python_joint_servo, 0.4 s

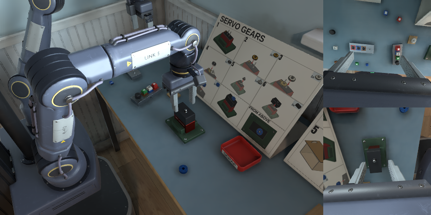R joints 6 15 9 83 -23 84 -84, 454 -295 124, -1 0 -100, -100 1 1, 52. L joints -32 39 -2 48 -16 103 27, 512 48 208, 0 0 -100, 0 -100 0, 110. Torso joints 285. Base. Camera 129 -775 662, 33 64 -69, 85 -53 -8
right.servo_j([0.101, 0.254, 0.149, 1.448, -0.393, 1.473, -1.467])
right.gripper.move(0.052)
left.servo_j([-0.554, 0.676, -0.043, 0.836, -0.284, 1.799, 0.477])
left.gripper.move(0.110)
torso.move(0.285)
base.move(0.000, 0.000, 0.000)

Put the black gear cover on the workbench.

right.servo_j([0.110, 0.297, 0.141, 1.525, -0.404, 1.353, -1.437])
